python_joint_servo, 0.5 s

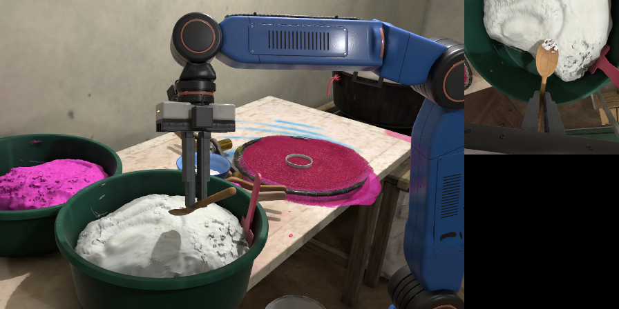R joints -47 5 85 25 90 -102, 583 435 221, -31 29 -90, -52 -85 -9, 10. Camera 96 1012 656, 53 -74 -42, -79 -61 7
arm.servo_j([-0.822, 0.085, 1.489, 0.439, 1.565, -1.788])
arm.gripper.move(0.010)

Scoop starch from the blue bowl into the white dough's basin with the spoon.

arm.servo_j([-0.646, 0.154, 1.462, 0.756, 1.737, -1.896])
arm.gripper.move(0.000)
